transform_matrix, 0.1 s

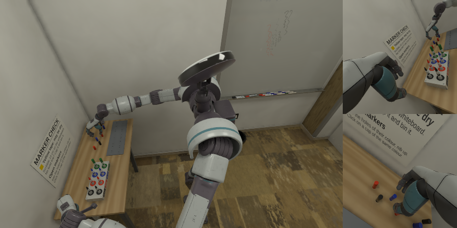R 826 -363 888, 1 0 -100, 99 13 0, 44, tips 21 26 153, 34 90 155, 9 90 154. L 742 295 1048, 24 -18 -95, -69 66 -30, 40, tips 21 -28 153, 34 -88 154, 9 -88 154. Base. Camera 189 689 2056, -1 -72 -69, -100 6 -5
right matrix: -0.132 0.991 0.005 0.826 0.991 0.132 -0.003 -0.363 -0.004 0.005 -1.000 0.888; gripper: 0.044; thumb: 0.021 0.026 0.153; index: 0.034 0.090 0.155; middle: 0.009 0.090 0.154
left matrix: -0.683 -0.692 0.236 0.742 -0.730 0.658 -0.184 0.295 -0.028 -0.297 -0.954 1.048; gripper: 0.040; thumb: 0.021 -0.028 0.153; index: 0.034 -0.088 0.154; middle: 0.009 -0.088 0.154
base: 0.000 0.000 0.000

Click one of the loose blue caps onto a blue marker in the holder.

right matrix: -0.132 0.991 0.005 0.838 0.991 0.132 -0.003 -0.359 -0.004 0.005 -1.000 0.870; gripper: 0.035; thumb: 0.021 0.030 0.153; index: 0.034 0.085 0.155; middle: 0.009 0.085 0.154
left matrix: -0.683 -0.692 0.235 0.742 -0.730 0.658 -0.184 0.295 -0.028 -0.297 -0.954 1.048; index: 0.034 -0.088 0.155; middle: 0.009 -0.087 0.154
